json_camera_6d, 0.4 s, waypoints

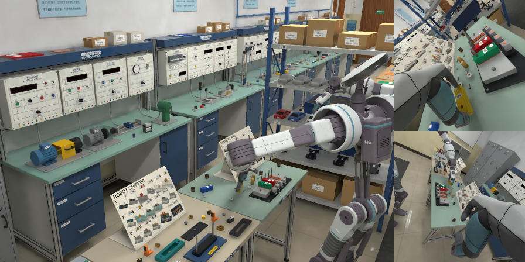R 883 -111 2634, 0 94 34, -93 12 -34, 22, tips 24 29 133, 25 88 135, 9 54 92. L 271 338 2316, -21 89 39, -31 32 -89, 52, tips 21 -8 153, 22 -106 154, 9 -55 79. Base. Camera 1169, 0 -94 -34
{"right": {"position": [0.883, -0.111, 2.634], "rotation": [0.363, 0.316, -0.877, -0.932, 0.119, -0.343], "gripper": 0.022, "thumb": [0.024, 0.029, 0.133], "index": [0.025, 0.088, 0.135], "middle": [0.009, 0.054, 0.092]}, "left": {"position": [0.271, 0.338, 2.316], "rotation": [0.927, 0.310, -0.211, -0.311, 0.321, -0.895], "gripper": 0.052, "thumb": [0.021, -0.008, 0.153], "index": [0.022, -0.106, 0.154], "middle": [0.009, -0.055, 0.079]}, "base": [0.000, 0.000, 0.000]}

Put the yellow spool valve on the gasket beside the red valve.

{"right": {"position": [0.883, -0.111, 2.634], "rotation": [0.363, 0.316, -0.877, -0.932, 0.119, -0.342], "gripper": 0.022, "thumb": [0.025, 0.029, 0.133], "index": [0.025, 0.088, 0.135], "middle": [0.009, 0.054, 0.092]}, "left": {"position": [0.306, 0.299, 2.332], "rotation": [0.658, 0.449, -0.605, -0.738, 0.223, -0.637], "gripper": 0.037, "thumb": [0.022, -0.034, 0.151], "index": [0.024, -0.080, 0.152], "middle": [0.009, -0.055, 0.079]}, "base": [0.000, 0.000, 0.000]}
